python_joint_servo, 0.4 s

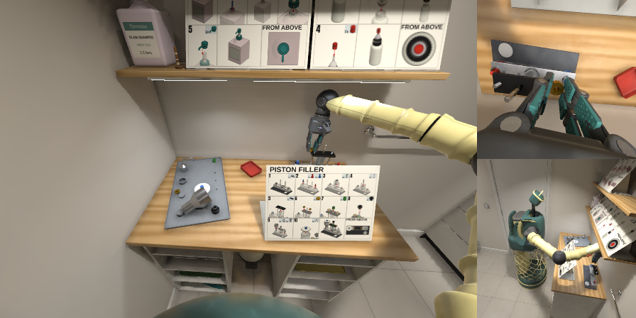R joints 107 50 75 85 102 91 -134, 831 -356 197, -3 1 -100, 21 98 1, 22. Torso joints 629. Base. Camera 137 1 641, 79 2 -61, 3 -100 0
arm.servo_j([1.869, 0.870, 1.317, 1.487, 1.789, 1.582, -2.337])
arm.gripper.move(0.022)
torso.move(0.629)
base.move(0.000, 0.000, 0.000)

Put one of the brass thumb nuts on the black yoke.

arm.servo_j([1.863, 0.863, 1.315, 1.404, 1.781, 1.604, -2.581])
arm.gripper.move(0.013)
